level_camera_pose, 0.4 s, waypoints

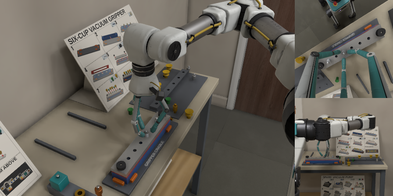R -16 587 644, 1 100 -3, -100 1 -1, 26, tips 0 -19 199, 17 10 199, -17 10 200. Base. Camera 659, -1 59 81, 100 2 0
R496647411501600497400501499026t500500500i500500500m500500500 B500500500

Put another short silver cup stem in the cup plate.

R505640428501600498400501499027t500499501
